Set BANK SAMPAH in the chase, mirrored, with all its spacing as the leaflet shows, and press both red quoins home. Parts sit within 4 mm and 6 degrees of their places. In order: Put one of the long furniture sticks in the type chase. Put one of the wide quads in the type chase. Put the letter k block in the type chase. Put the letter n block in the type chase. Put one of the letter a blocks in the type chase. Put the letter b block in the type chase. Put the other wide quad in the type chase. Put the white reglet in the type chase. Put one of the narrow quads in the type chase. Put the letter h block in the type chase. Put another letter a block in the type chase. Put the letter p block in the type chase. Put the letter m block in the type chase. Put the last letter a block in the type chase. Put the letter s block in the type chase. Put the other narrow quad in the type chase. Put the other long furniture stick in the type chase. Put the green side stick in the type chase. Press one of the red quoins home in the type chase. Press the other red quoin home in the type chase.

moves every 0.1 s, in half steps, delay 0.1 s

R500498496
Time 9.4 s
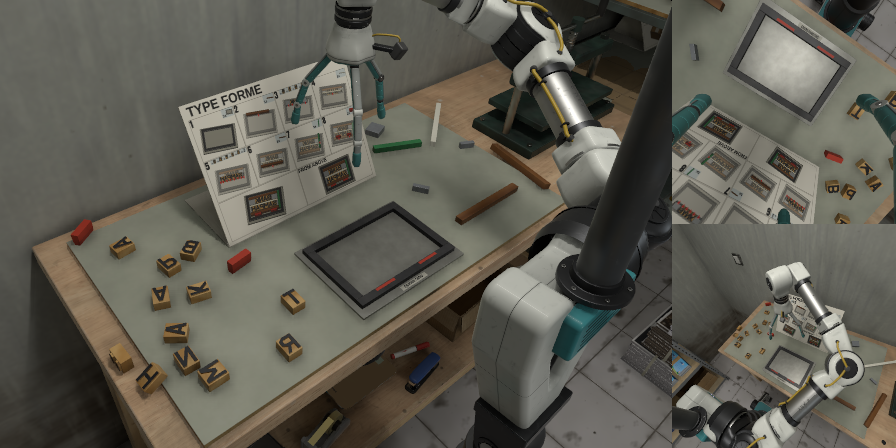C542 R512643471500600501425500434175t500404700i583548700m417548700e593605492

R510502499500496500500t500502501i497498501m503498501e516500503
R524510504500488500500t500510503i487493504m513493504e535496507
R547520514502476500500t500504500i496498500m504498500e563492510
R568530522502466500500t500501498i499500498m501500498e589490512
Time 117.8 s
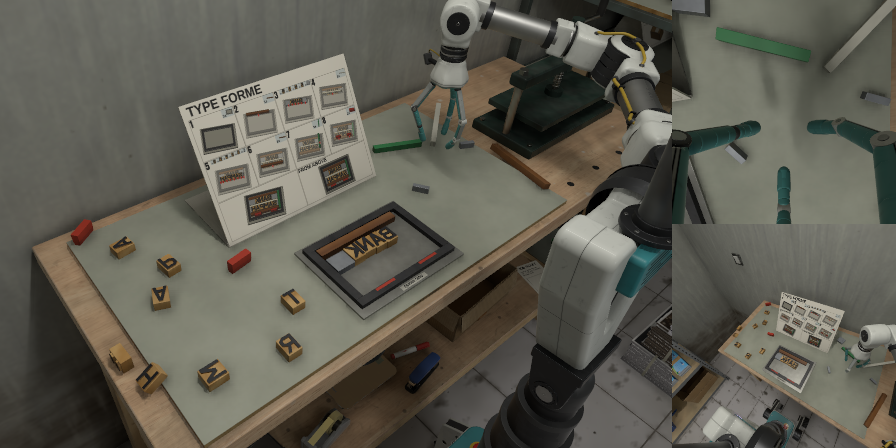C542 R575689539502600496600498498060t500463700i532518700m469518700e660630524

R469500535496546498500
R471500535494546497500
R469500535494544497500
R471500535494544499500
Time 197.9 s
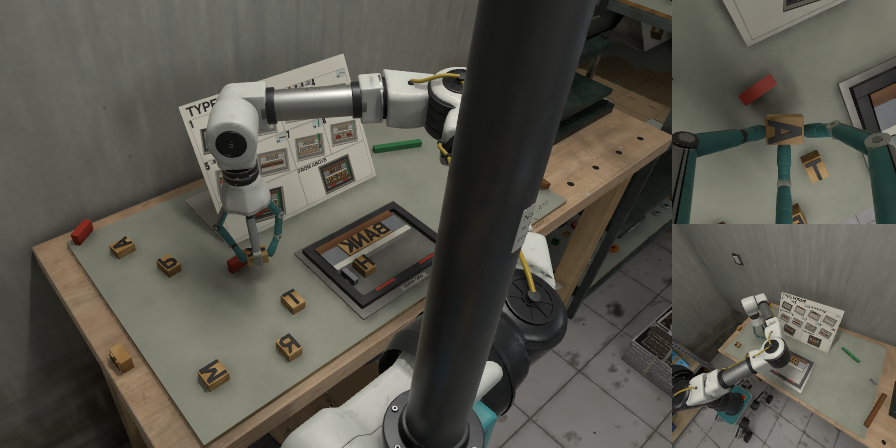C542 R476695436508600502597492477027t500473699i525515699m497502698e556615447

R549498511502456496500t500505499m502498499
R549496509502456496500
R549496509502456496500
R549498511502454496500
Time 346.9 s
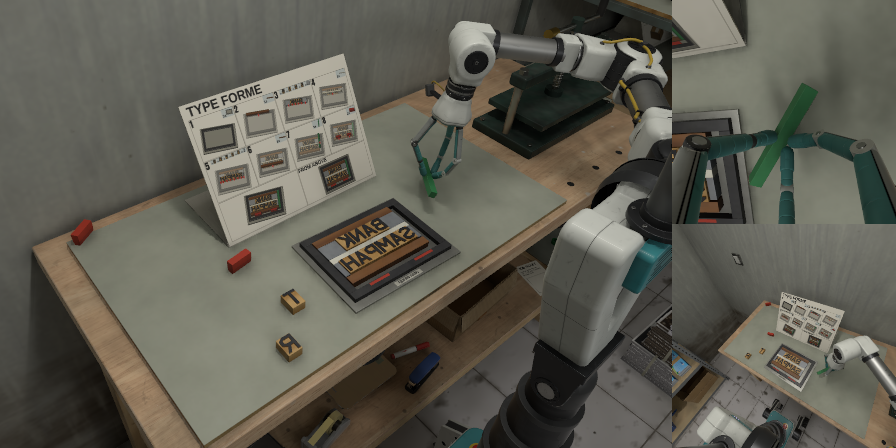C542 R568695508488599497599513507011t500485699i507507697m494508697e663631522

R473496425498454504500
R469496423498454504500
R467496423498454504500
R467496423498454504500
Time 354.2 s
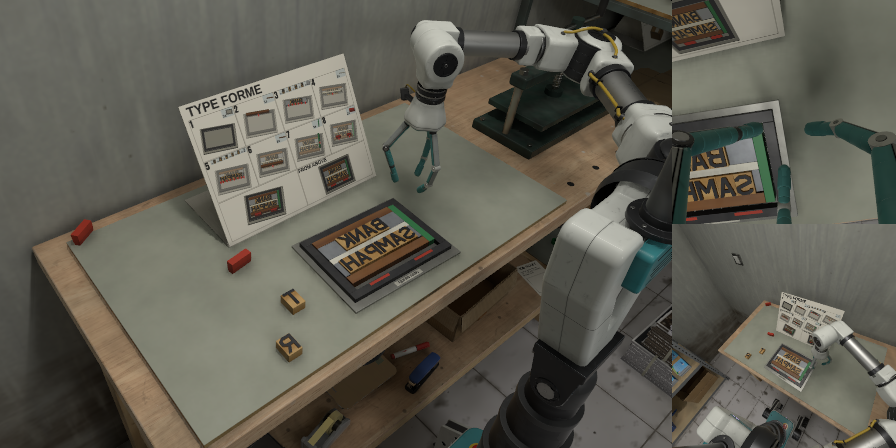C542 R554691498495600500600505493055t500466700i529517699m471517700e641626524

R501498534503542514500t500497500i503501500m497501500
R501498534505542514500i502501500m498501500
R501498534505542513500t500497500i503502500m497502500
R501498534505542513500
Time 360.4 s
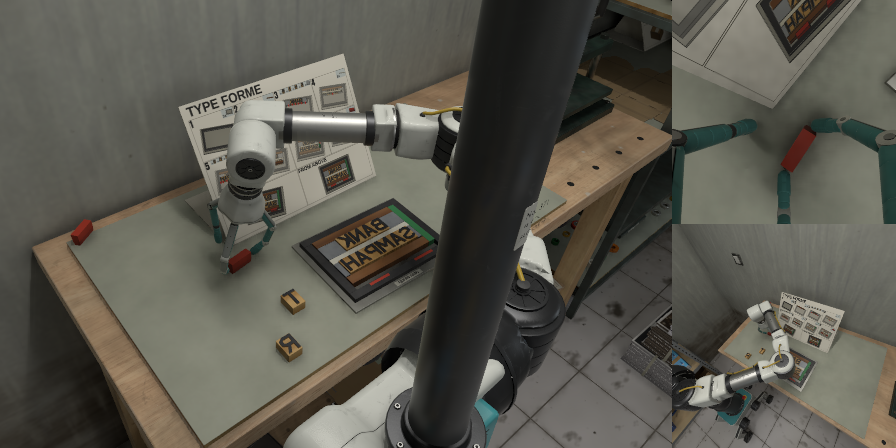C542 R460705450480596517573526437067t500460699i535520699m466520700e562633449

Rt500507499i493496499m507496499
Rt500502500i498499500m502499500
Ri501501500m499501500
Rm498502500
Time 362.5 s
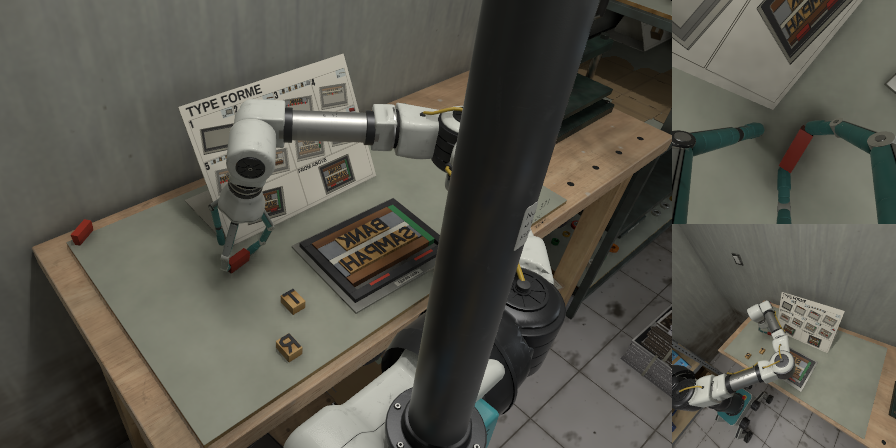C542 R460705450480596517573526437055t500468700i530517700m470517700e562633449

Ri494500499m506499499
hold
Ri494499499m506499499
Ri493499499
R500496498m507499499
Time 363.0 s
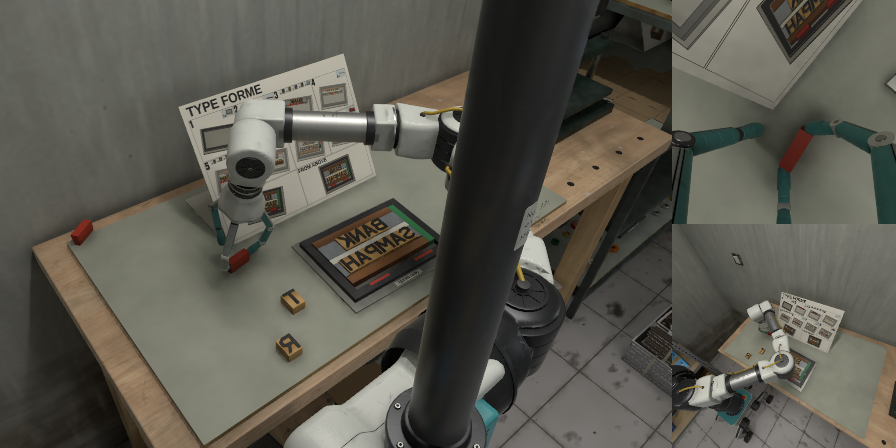C542 R460705450480596517573526437054t500468700i530517700m470517700e562633449

R500492498
R500488498i492499498m507498498
R500486498m508498498
R500486496
R500486496
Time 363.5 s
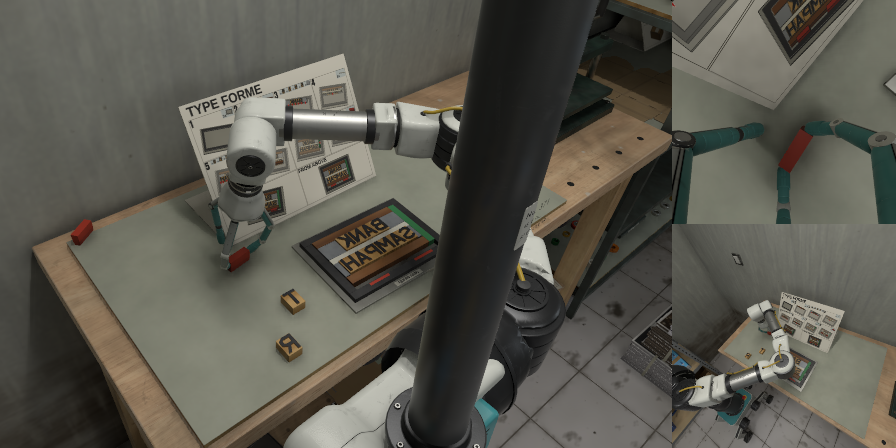C542 R460704450480596517573526437054t500468700i529517700m470516700e563632449

R500478496i491498499
R503466494m509498499
R513450491
R529436489i491498498
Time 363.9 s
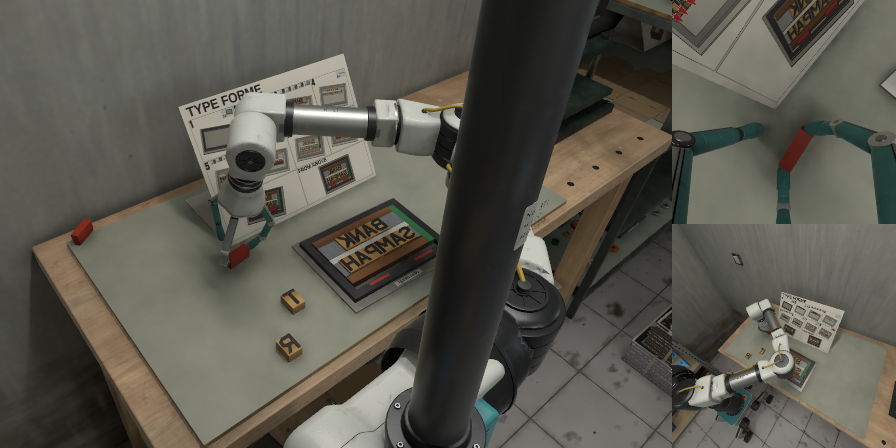C542 R461701450480596517573526437054t500468700i529517700m471516700e563631449

R551438493500502500500i490498498m510498498
R574456499500504500500e577482491
R592478505500508500500
R600490507500508500500i490498498m511498498
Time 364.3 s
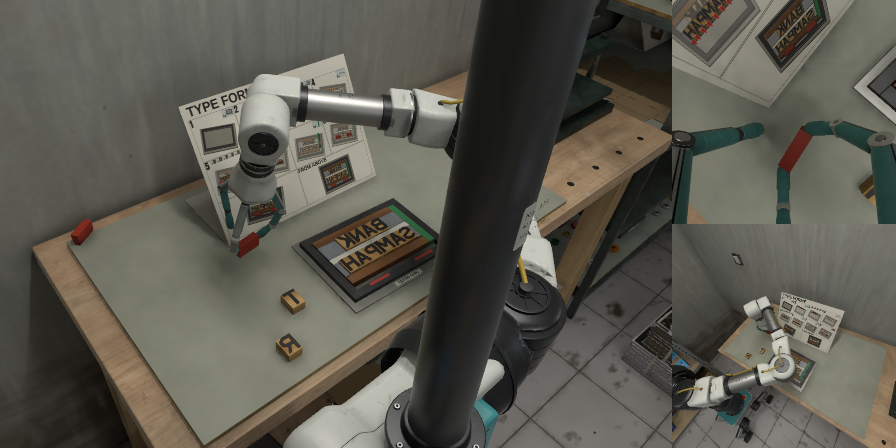C542 R468692449480596518572527436053t500468700i529516700m471516700e570628448

R602496508500508500500
R601496512500506498500i489498498
R601498512500506498500
R601496512500508498500m512498498
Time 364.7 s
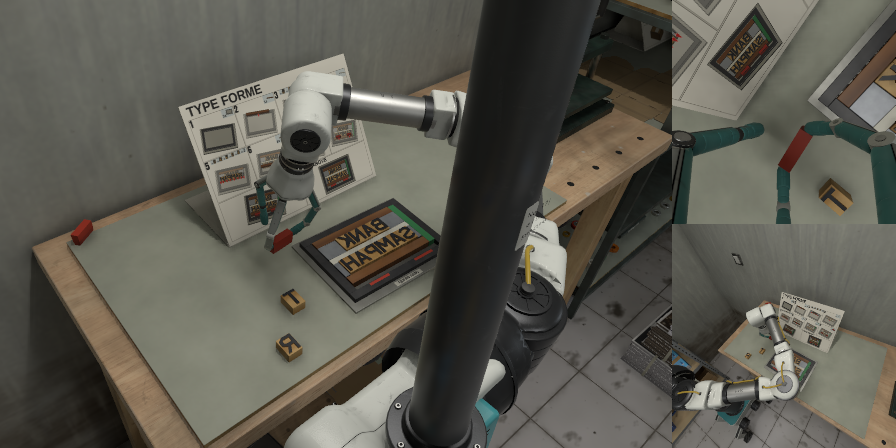C542 R484691451480596519569527433053t500468700i529516700m471516700e586628445

R599496511500508500500
R599496511500508500500
R599498511500506500500i488498497m513498497
R600496509500506498500
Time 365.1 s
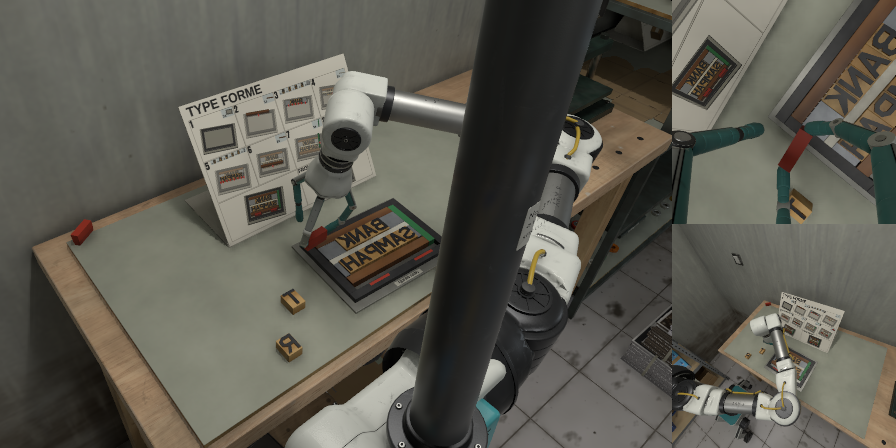C542 R501691454481596520566527430053t500468700i529516700m471516700e603629438

R600496509500508498500
R600494507500508498500i487498498
R600496509500508500500
R602498510500506500500
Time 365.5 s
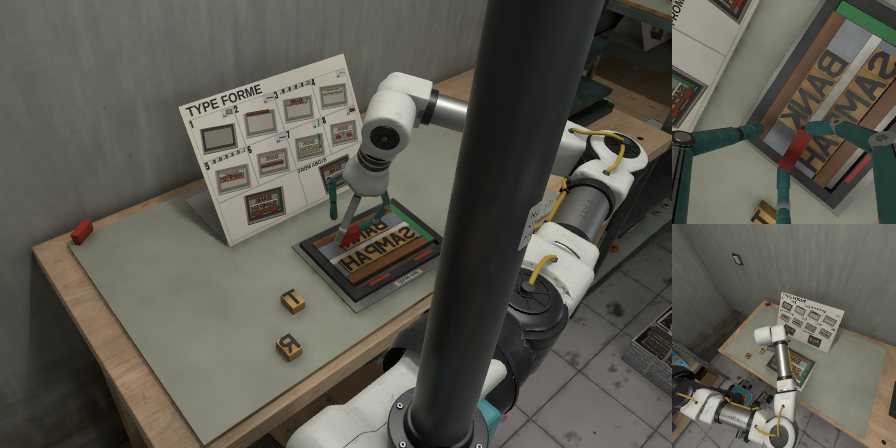C542 R518691456482596521563527427053t500468700i529516699m471516699e618631429

R601498512500508500500m513499498
R599498511500508500500i486497498
R599498511500508500500i486497497m514499497e568512422
R600500509500506498500
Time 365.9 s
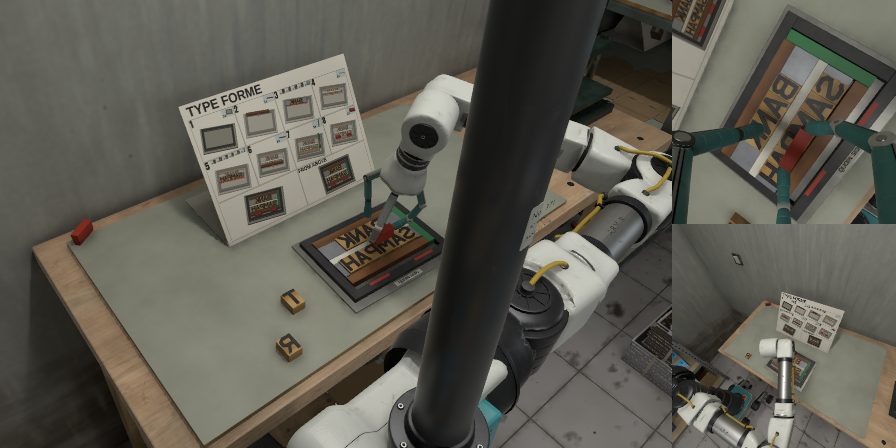C542 R535691458483596521560528425053t500468700i529516700m471516700e631632417

R592508509500506498500i485497497
R572522507
R548532504
R526536500500502500500i485497497
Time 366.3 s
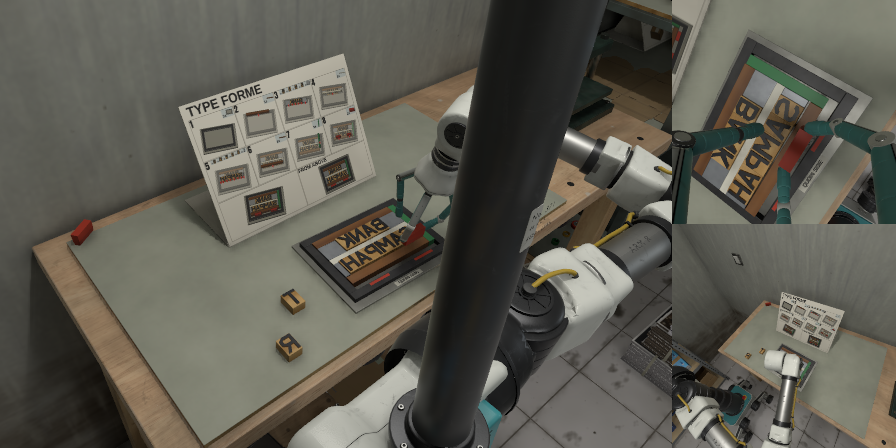C542 R550692460484596522557527423053t500468700i529516700m471516699e640633405

R512528499m515498497
Ri484497497
hold
hold
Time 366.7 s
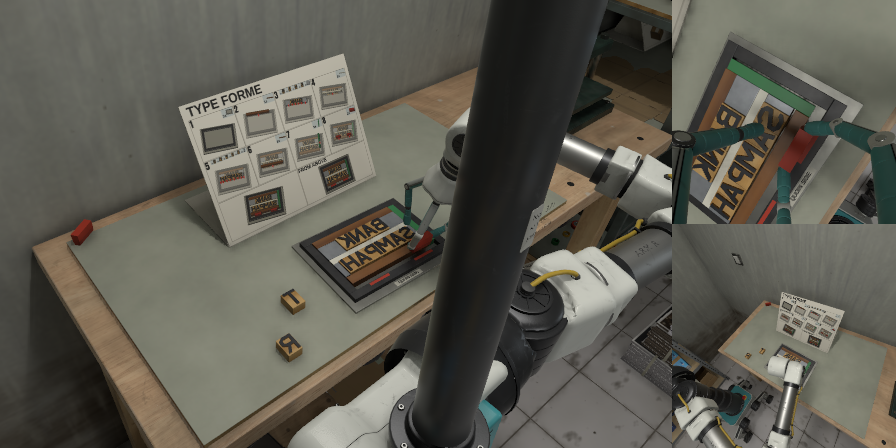C542 R554697461484596522557527422053t500468700i529516700m471516699e642633401

hold
R498500496m516498497
R498502496502500500500i483497497
R500506496
R501506494504500502500m516497497
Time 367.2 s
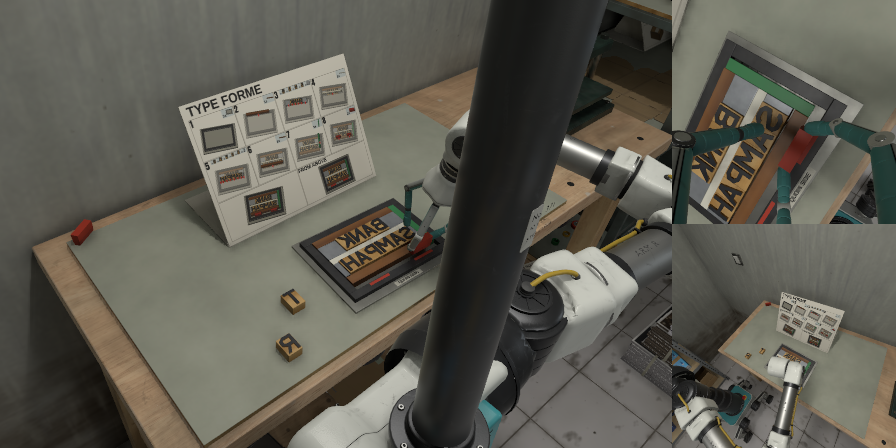C542 R554698460484596522557528422053t500468700i529516700m471516700e642633401

R501506494
R501506494504500502500m517497497
R500504496
R500504496i483497496
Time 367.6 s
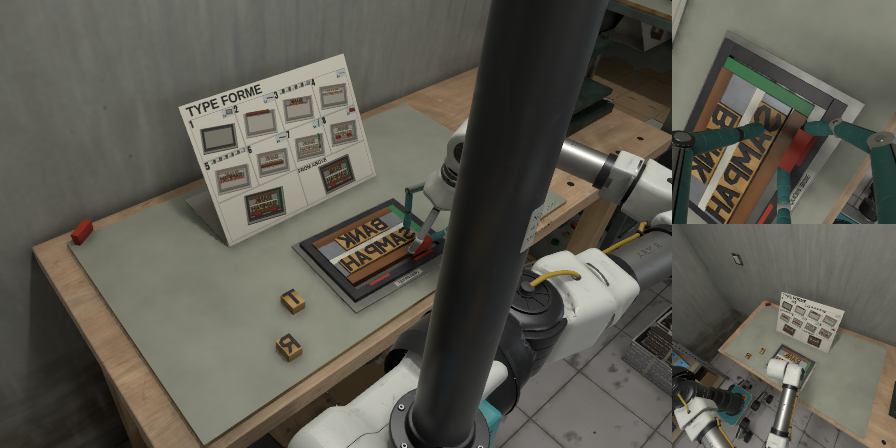C542 R554700460483596524556529423053t500468700i529516700m471516700e643633400

Ri482497496
hold
Rm518497496
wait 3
R498500498m519497496e502508496
R498502498i481498496
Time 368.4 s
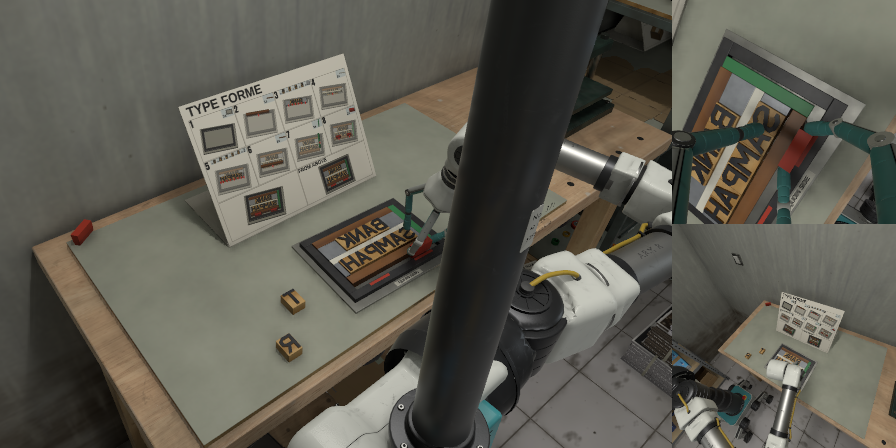C542 R554700460482595524556530423053t500468700i529516700m471516700e643633399

R498504498
R498504496
R500506496502502502500i481497496
R500506496m520496496
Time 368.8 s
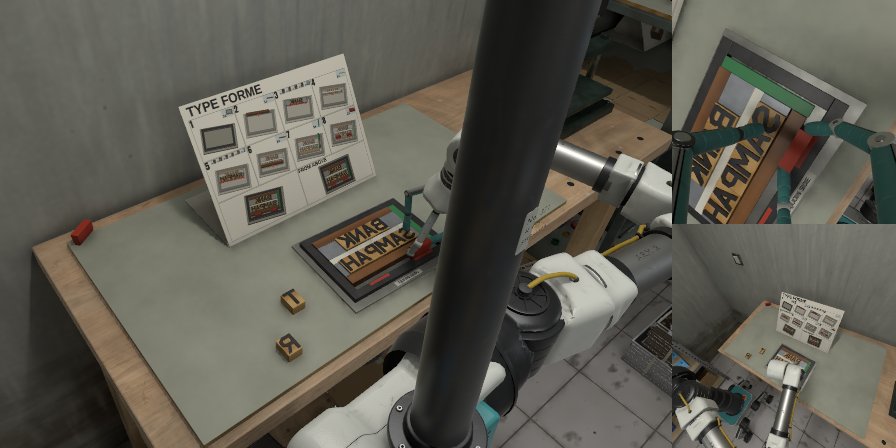C542 R554701460482595524556530423053t500468700i528516700m471516700e643634399

R500506498
R498502496500500500500
R498502496
hold
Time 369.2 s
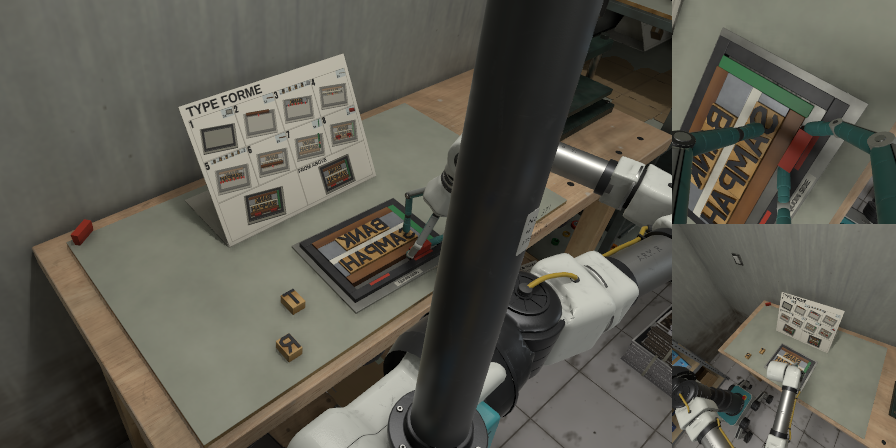C542 R554703460482595525555531423053t500468700i529516700m471516700e644634398

hold
Rt500497500i483499496m518498496
Rt500492500i488502497m513501497
Rt500492500i490503497m510503497
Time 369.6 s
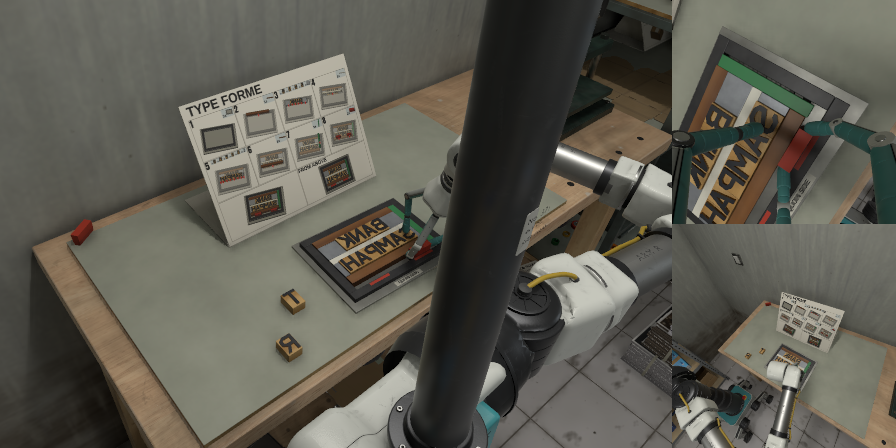C542 R554703460482595525556531423054t500466700i529516699m471516700e644634399

Ri491504497m509503497
Rt500498500i492504498m508503498
Ri494504499m507503498
Ri495504499m505503499
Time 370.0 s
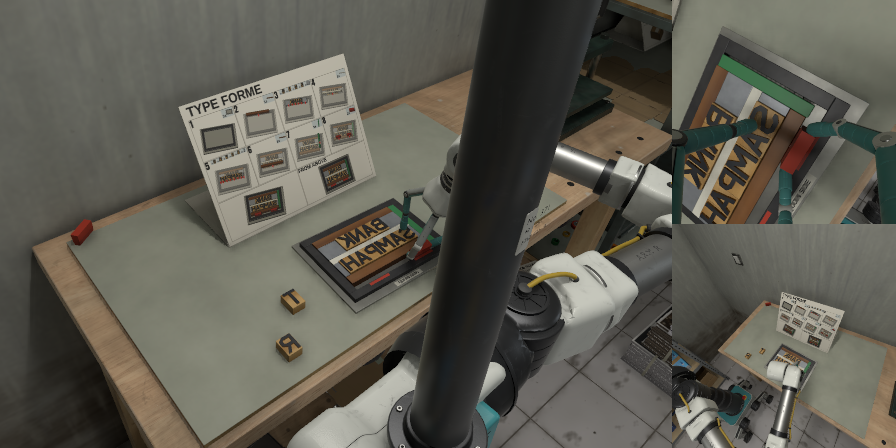C542 R554703460482595525556531423061t500459700i529519698m471519698e644634399

Ri496504500m504502499
Ri497503500m503502500
Ri498503500m502502500
Ri499502500m501502500
Ri500502501m500502501
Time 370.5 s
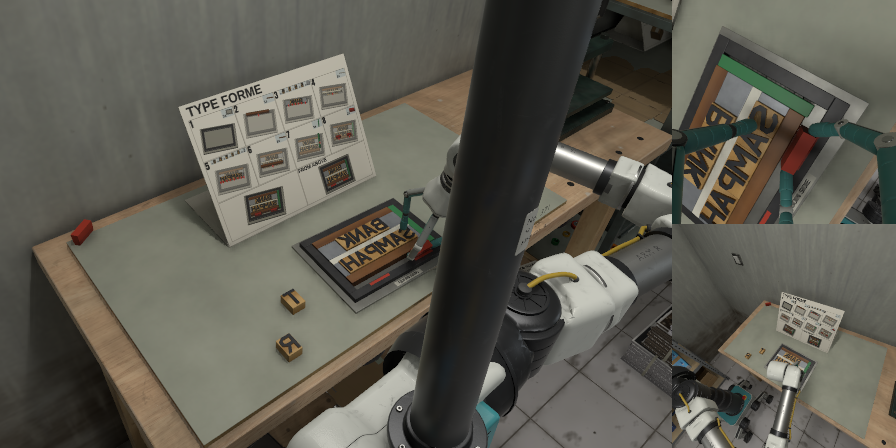C542 R554703460482595525556531423064t500459700i530521698m470520698e644634399

Ri501502501m499502501
Ri501501501m498501501
Ri502501501m497500501
Ri503500500m497500500
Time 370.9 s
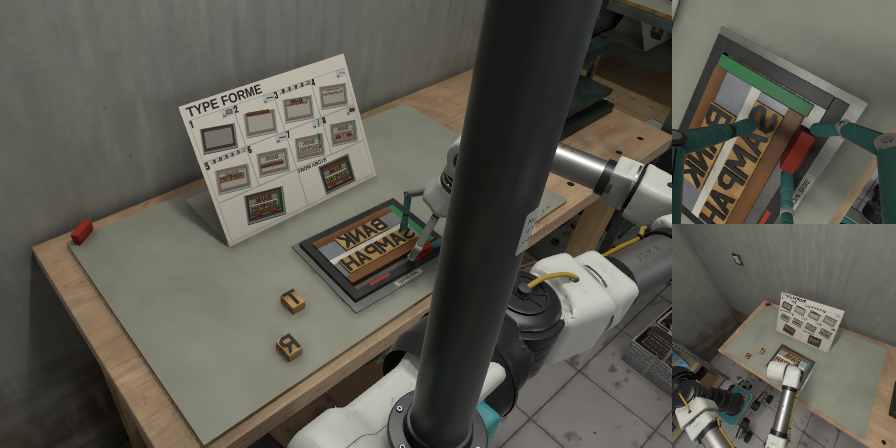C542 R554703460482595525556530423066t500459700i531522699m469522699e644634398

Ri504500500m497500500
Ri504500500m497500500
Ri503500500m497499500
R498494498m499499500
R500490498i502500500
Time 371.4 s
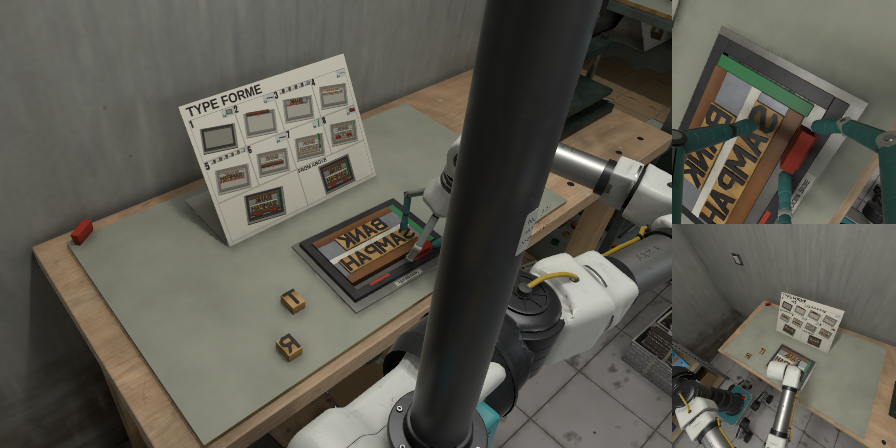C542 R554703460482595525556530423070t500459700i535522699m464521699e644634399

R500482498i501499500
R500476496i500499500
R500472496498500498500t500504500i496498500m504498500
R498472496492500495500i496498500
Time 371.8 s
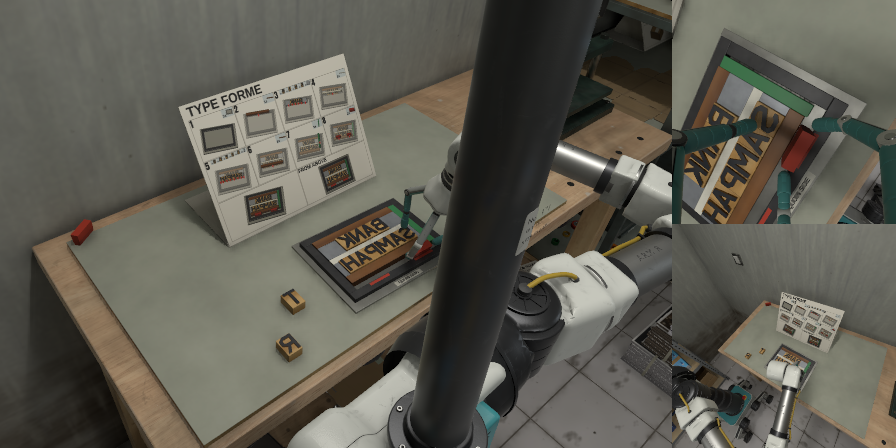C542 R554701460482595525556530423071t500459700i537521699m464521699e644634398

R500478496487498491500t500505500i492496500m508496500
R501484494481498488500t500505500i496498500m504497500
R503490492479498484500t500510500i493496500m507496500
R505494490477498484500t500512500i490494500m509495500
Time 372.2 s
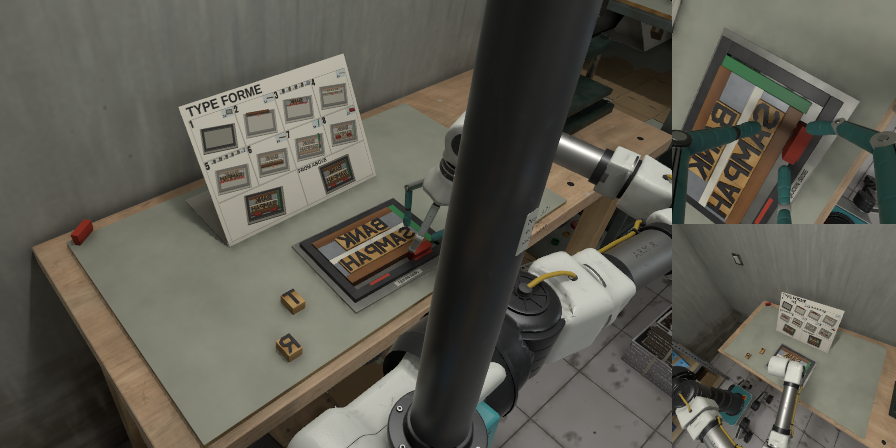C542 R554698459486597519557524421056t500465700i530517699m471517699e641634403

R505496490478498482500t500512500i490494500m510494500
R503498490477498484500t500512500i490494500m510494500
R503500492481498486500t500512500i490494500m510494500
Rt500506500i490494500m509494500
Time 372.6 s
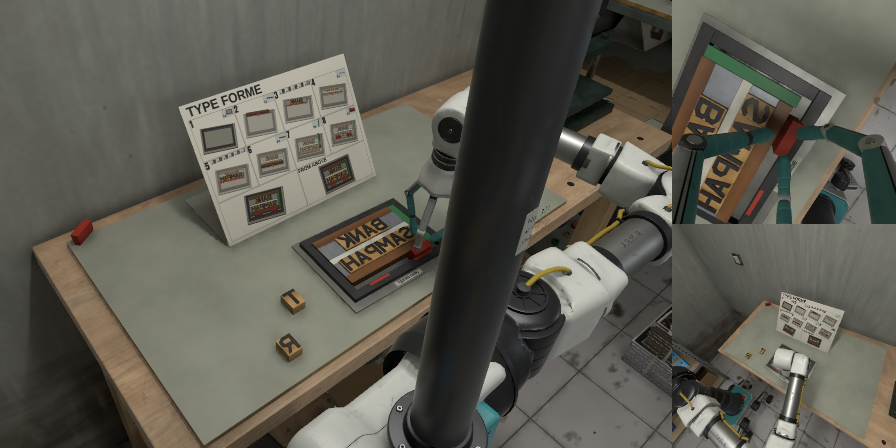C542 R556697457495600506560508420027t500481700i518511699m482510699e636633410

R501502494t500506500i496498500m504497500
R501500494498500498500t500506500i496498500m504498500
R500500496i496498500m505498500
Rt500506500i496497500
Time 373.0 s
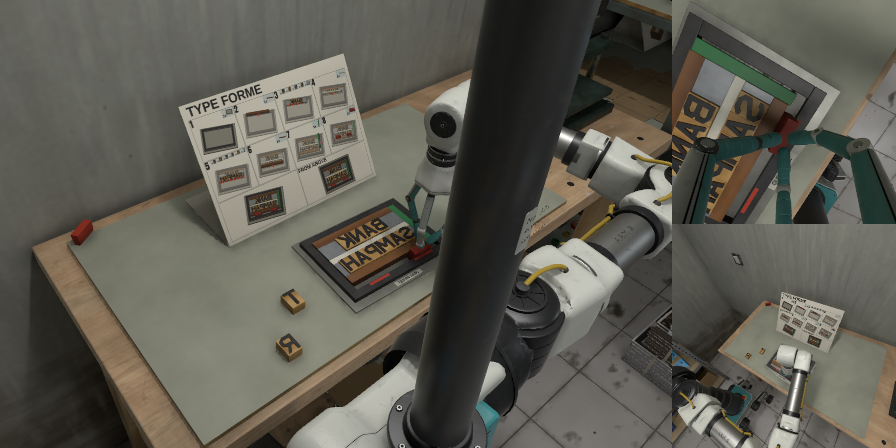C542 R556698457498600500560501420007t500492700i509506699m491505700e634633413

Ri496497500m504497500
Ri496497500m504497500
R498498496t500510496i489493495m512493495
Rt500522490i475485486m526485486
Rt500532484i463478477m538478476
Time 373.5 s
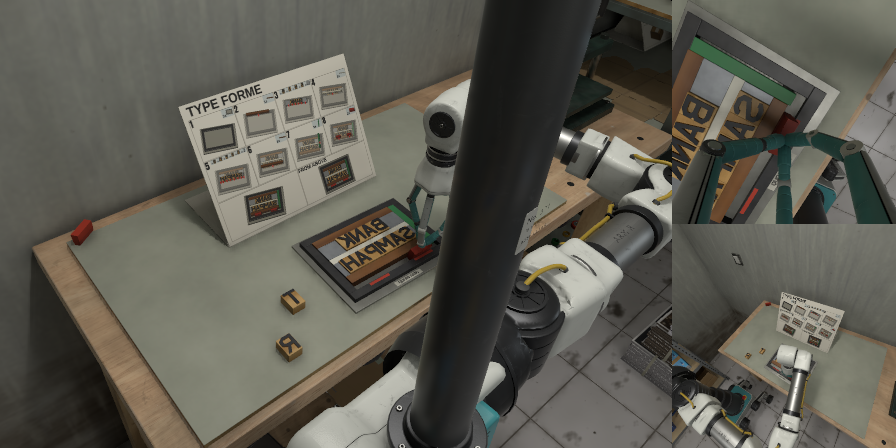C542 R556698457499600500560501420000t500496700i505503700m496503700e634633413

Rt500534481i459476473m541475472
Rt500534482m541475473
Rt500533483
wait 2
R500498498
R498498500
R498502500
R496504502
R498504502
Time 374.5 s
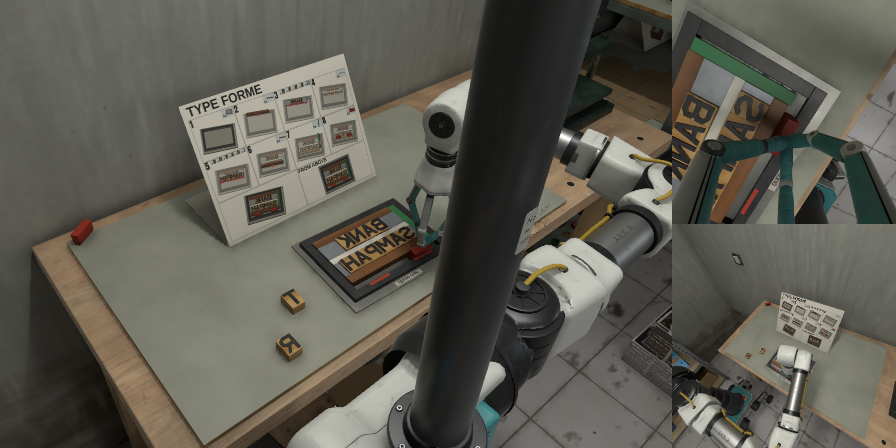C542 R556699457499600500560501420000t500499698i504504699m497505699e634633413

R496504502
R496504502502498498500
R496504500
R498504500
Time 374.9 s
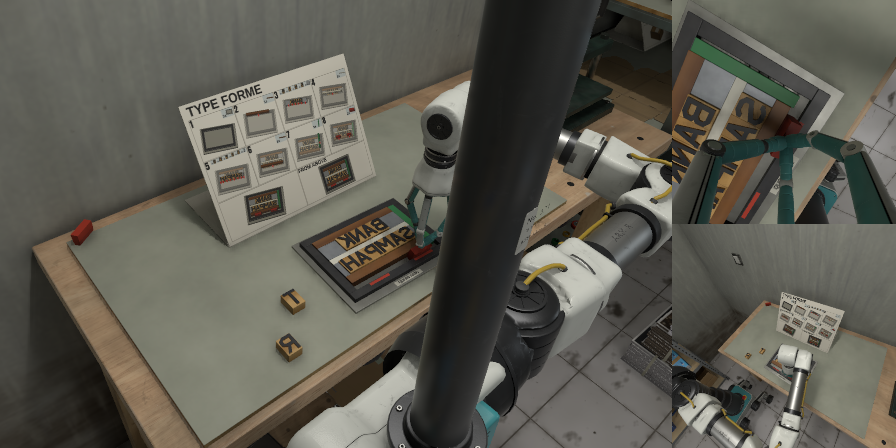C542 R556700458499600500560501420000t500499698i504504699m497505699e633633414

R498504500500500500500
R498504500
R498506500m540474473
hold
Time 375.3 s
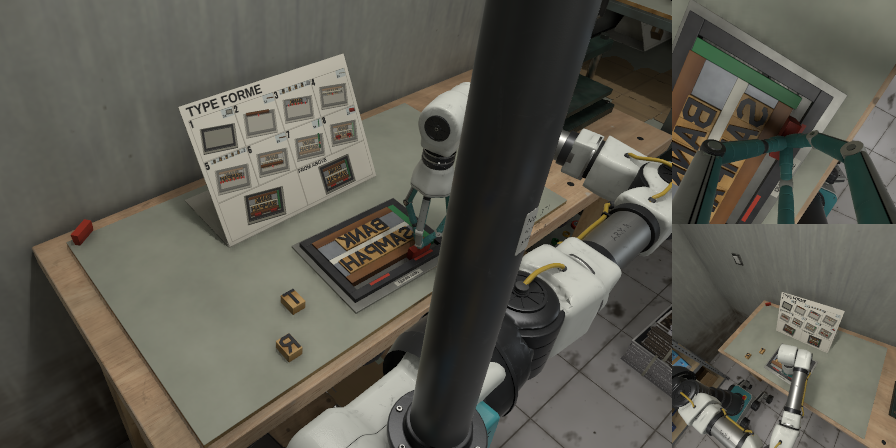C542 R555700458499600500561501420000t500499698i504504699m497505699e633633415

R500506498
hold
hold
R500508498
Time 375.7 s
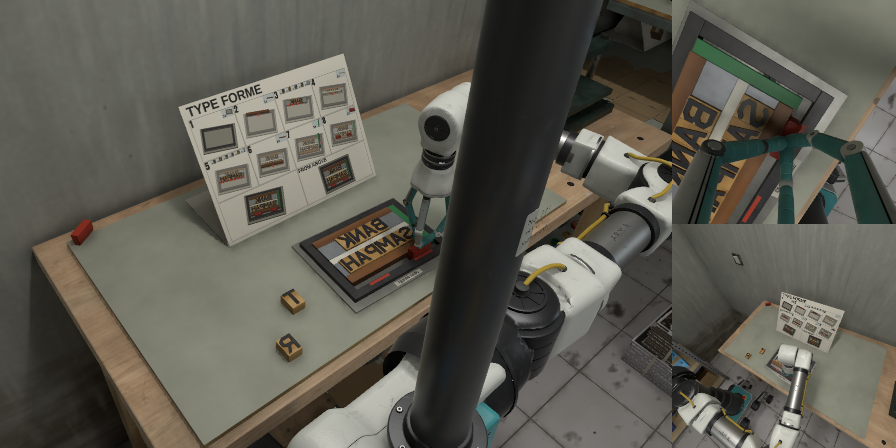C542 R555701458499600500561501420000t500499698i504504699m497505699e633633415

hold
R500510498
R500512498
R500514498
R500516498
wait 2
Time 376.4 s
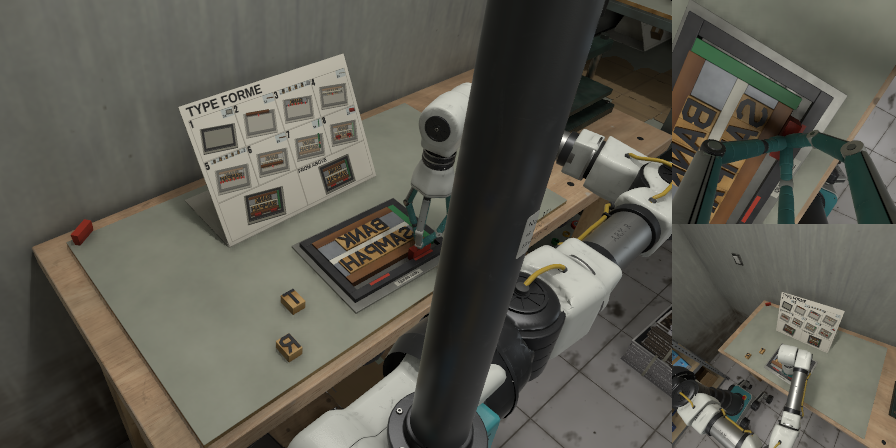C542 R555701458499600501561501420000t500498698i505503699m498505699e633633415

R500516498
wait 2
R498510498
R498504498t500529485i462478477m536476477
R498496498500500500500t500529486i463478478m536476478
R498486498502500502500t500530485i461477476m537475476
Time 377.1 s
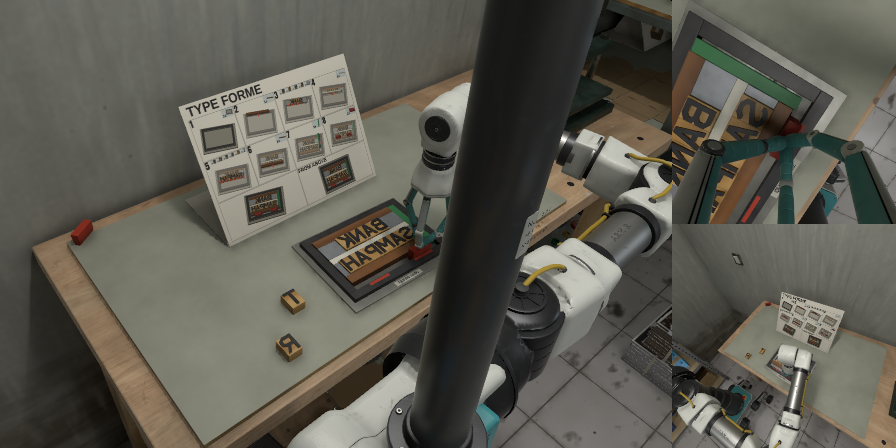C542 R555701458499600500561501420000t500498698i504503699m498505699e633633415

R498484500508500505500t500520490i472483484m527481484
R498482500513500509500t500507497i488492494m511491494
R498486498517500512500t500490501i505502500m493501500
R496490500517500514500t500495501i502501500m496500500
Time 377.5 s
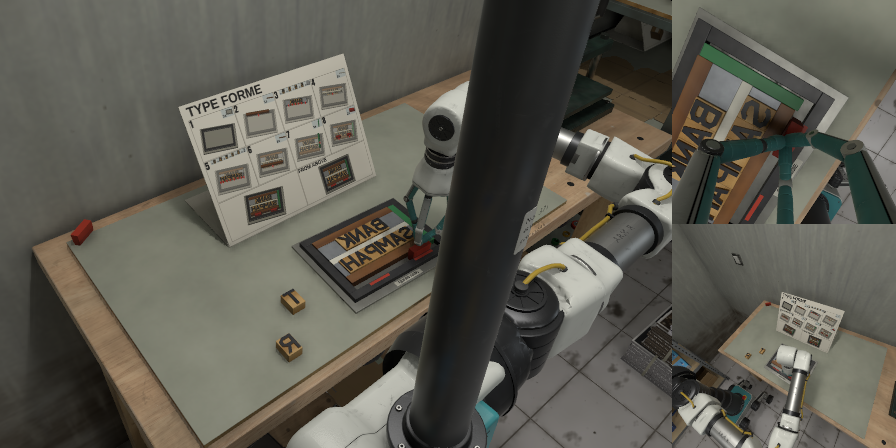C542 R555699459496600505560506420000t500496699i505503699m496504699e634633413

R496492500517500514500t500492501i506504501m493503501
R496492500517500514500t500497500i503502500m496502500e528506460
R496492500517500512500t500493500i507504500m493504500
R496492500515500511500t500498500i502501500m498501500
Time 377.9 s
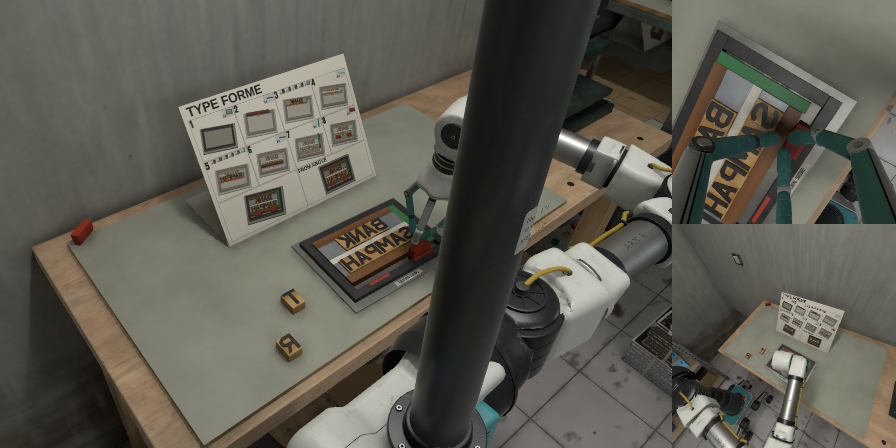C542 R554698460489598514560518422012t500488699i510506699m489506699e638633407

R496494500511500509500t500494500i506504500m495503500
R498496500507500507500t500490500i509505500m491505500
Rt500485500i513508500m487508500
Rt500484500i514508500m486509500
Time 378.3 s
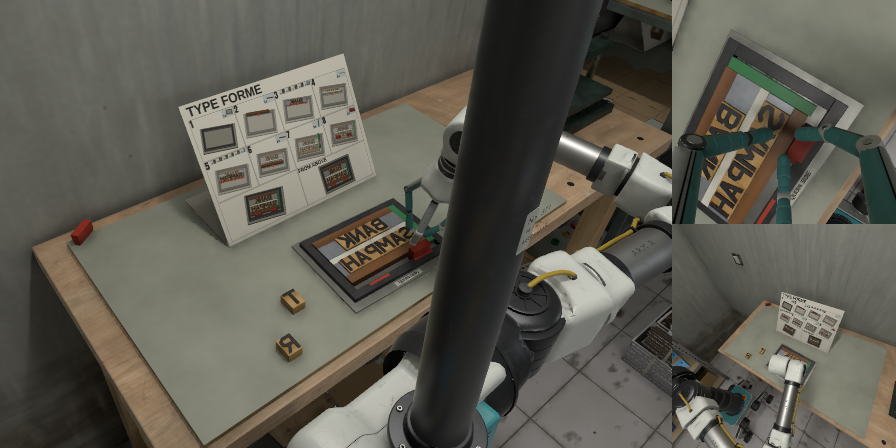C542 R553697461484597521558526423033t500477700i520511699m480511699e641634403

Rt500484500i514508500m486508500
Ri510506500m490506500
R500498496
Rm498501500
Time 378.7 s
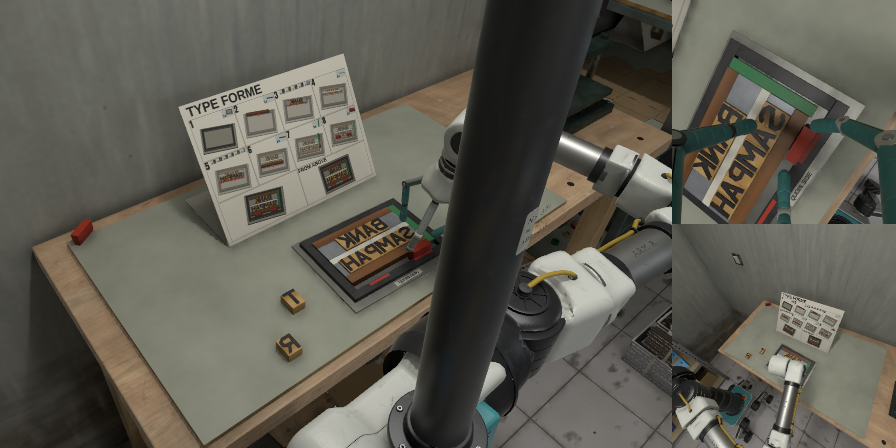C542 R553697461484596521558527423070t500458700i536521699m464521699e642634402

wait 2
R500502496
R500506496
R498514496
R498520496
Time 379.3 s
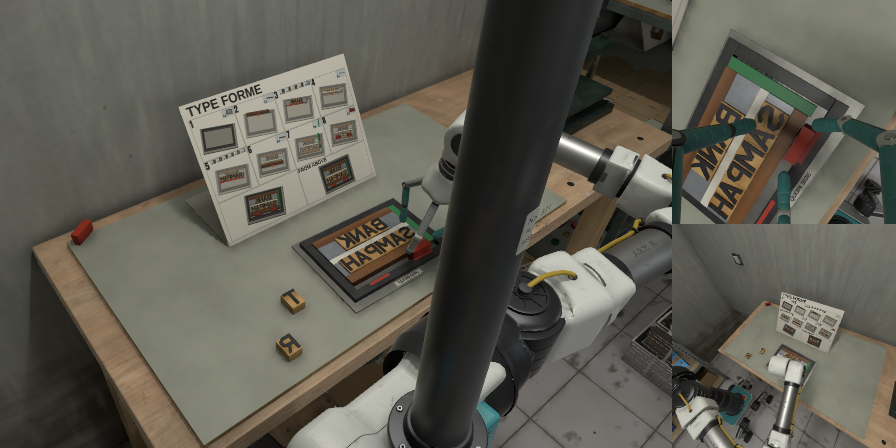C542 R553698461484596521558526423072t500458700i537521699m464521699e642634402

R498522496
R500518496
R500512496
R500508496
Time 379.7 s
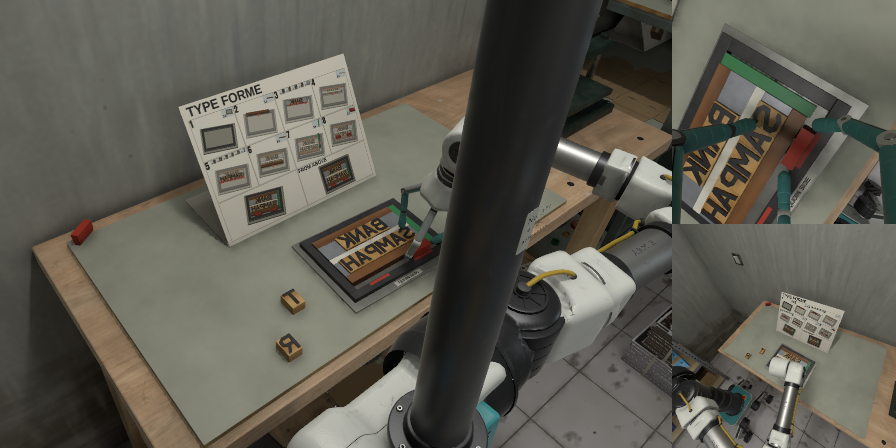C542 R553702460484596521558526423072t500458700i537521699m464521699e642633402

hold
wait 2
R498498498
hold
hold
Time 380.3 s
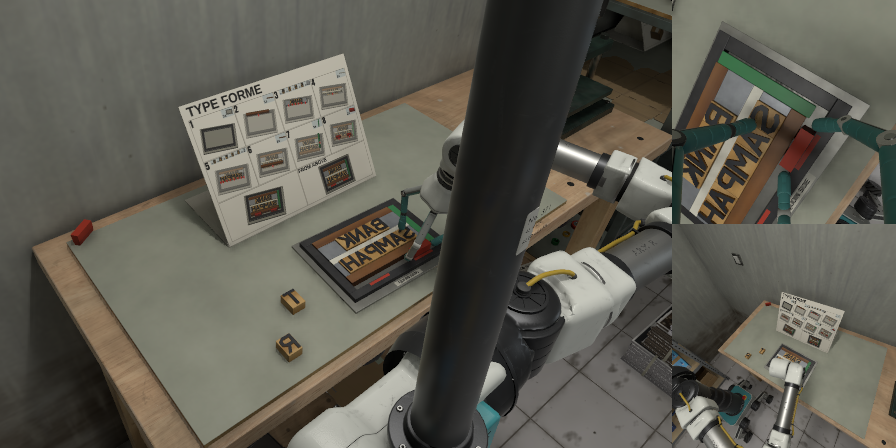C542 R553703460484596521558526423072t500458700i537521699m464521699e642633402

hold
Rt500503500i498499500m502498500
Rt500505500i496497500m504497500
Rt500505500m504498500
Rt500505500i496498500m505498500
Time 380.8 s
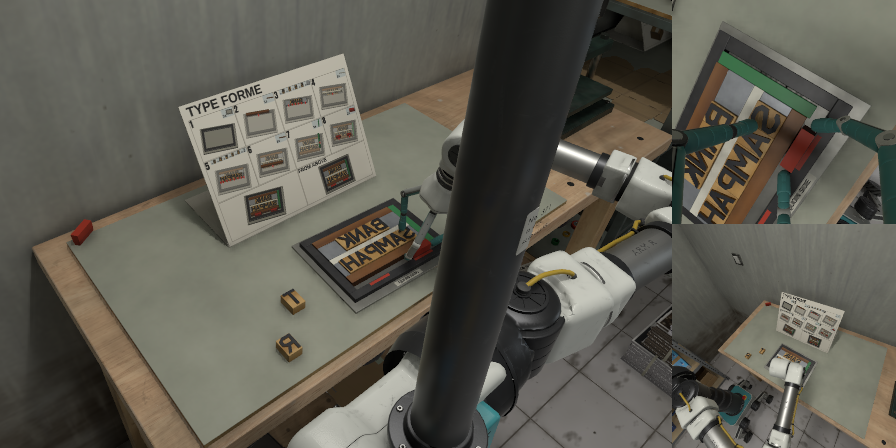C542 R553703460484596521558526423067t500461700i535520699m465520700e642633402

Rt500505500i496498500m505498500
Ri496498500m504498500
Rt500503499i495498499m503498499
Rt500501499
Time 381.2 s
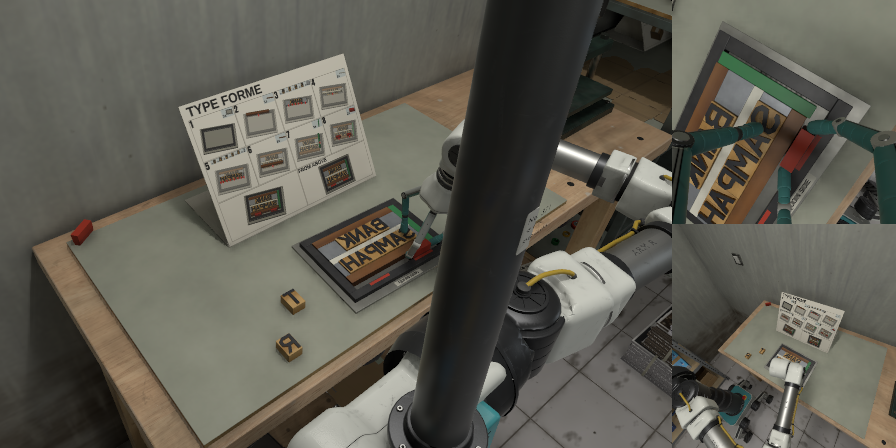C542 R553703460484596521558526423056t500467700i531518700m471517700e642633402

Ri496498499
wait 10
R500494496
R500492498
hold
R498492498
